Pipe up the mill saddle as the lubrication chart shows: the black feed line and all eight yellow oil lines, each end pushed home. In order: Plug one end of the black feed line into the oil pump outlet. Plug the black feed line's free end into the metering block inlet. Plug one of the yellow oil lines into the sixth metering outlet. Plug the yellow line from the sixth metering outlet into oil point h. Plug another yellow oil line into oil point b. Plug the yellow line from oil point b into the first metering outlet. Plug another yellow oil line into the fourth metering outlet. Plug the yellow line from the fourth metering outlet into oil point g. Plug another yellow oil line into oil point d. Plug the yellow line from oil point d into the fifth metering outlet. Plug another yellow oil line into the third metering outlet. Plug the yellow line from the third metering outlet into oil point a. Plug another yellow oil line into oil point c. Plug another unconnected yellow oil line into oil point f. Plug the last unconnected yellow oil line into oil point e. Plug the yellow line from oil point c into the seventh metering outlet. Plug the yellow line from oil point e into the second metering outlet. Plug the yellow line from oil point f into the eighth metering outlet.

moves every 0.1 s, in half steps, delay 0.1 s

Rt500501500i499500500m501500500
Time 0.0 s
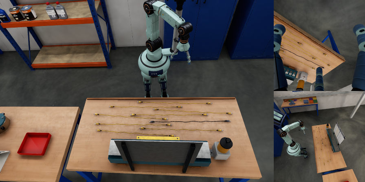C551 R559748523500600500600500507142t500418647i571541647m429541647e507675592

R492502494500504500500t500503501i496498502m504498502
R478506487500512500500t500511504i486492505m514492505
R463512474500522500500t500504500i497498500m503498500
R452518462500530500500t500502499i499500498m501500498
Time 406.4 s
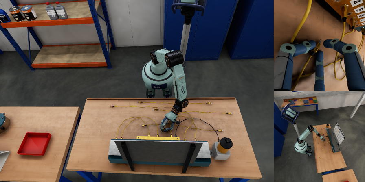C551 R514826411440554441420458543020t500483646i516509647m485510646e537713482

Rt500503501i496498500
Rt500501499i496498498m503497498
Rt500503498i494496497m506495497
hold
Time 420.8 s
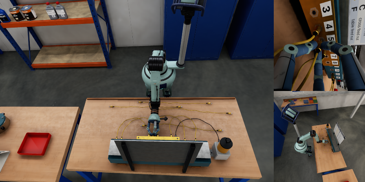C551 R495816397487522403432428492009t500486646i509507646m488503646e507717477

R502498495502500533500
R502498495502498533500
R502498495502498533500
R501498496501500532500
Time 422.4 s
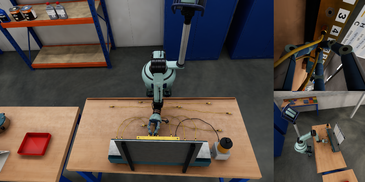C551 R495816398478516404473404490010t500486647i511507647m489506646e510720475

R500502500501500515500i499499499
Rt500501499
R500500500
hold
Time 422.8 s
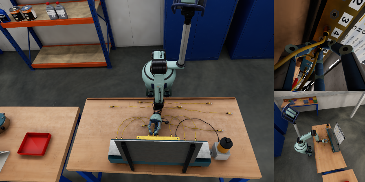C551 R495816398476514404484402489011t500486647i511507647m489506647e511721474

hold
R499500498498496501500i498498499m502499499
R497500499496492501500t500502499i497498499
R499500496496494501500
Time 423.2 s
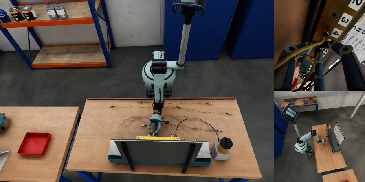C551 R495816397477514404484402490011t500486647i511507647m489506646e511721474

R500500494t500503499m502499499
R499500492t500502499
R499500492i498498499
Ri499498499
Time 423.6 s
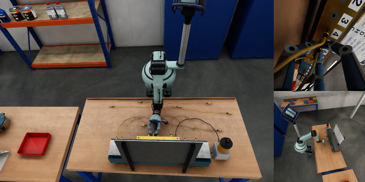C551 R495816396480512403485402491010t500486646i511507647m489506646e510723473

Rt500501500
Rt500502500i498498499
Rt500503499i497498499m503499499
Rt500504498i496497498m504498498
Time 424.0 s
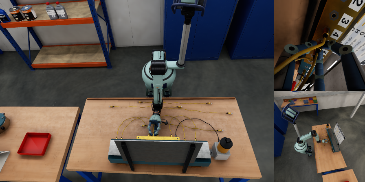C551 R495816396480512403485402491010t500486647i511507646m489506646e510723473

Rt500507497i492495496m508496496
R499500498t500507497m508495496
hold
R499500496
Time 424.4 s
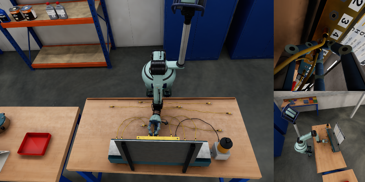C551 R495816396480512403485402491008t500487647i510506646m490505646e510723473

R500500494
R499500492t500507496i492495495m508495495
Rt500508496i491494495m509495494
R500502494t500509495i490493494m511494493
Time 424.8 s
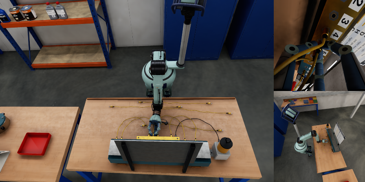C551 R495816395480512403485402491008t500487646i510506646m490505646e510723473

Rt500510496i489493494
hold
R499500496
hold
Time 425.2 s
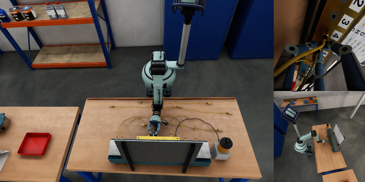C551 R495816395480512403485402491007t500487646i510506646m491505645e510723473

Rt500507497i492494496m508495496
Rt500502499i497498499m503498499
R500500500t500499500i501501500m499501500
R500500506t500497500i503502500m497502500
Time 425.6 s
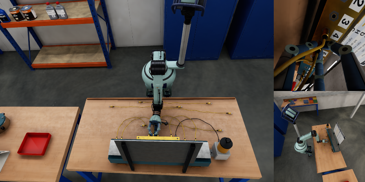C551 R495816395480512403485402491008t500487647i510506646m490505646e510723473

R501502515t500497500
R501502521
R502502523i501501500
R500500513i502500500m498501500
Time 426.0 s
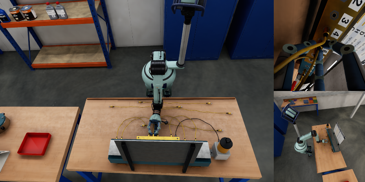C551 R495816397480512403485402491015t500483647i513508646m488507646e510723473

R499500504m498502501
hold
hold
R501500502t500506499i496498500m504498500
R501500504
